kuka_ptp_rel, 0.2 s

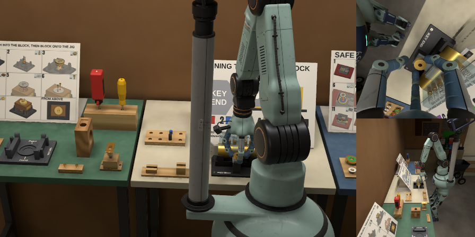R joints -16 20 142 1 20 15, 266 86 80, -9 0 -100, 100 1 -9, 37, tips 0 -25 147, 24 16 148, -22 13 147. Torso joints 318. Base. Camera -1268 193 1163, 85 5 -53, 7 -100 1

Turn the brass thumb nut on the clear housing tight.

GRIP(32.6)
SET_index({index_x -1.5, index_y -2.0, index_z -1.0})
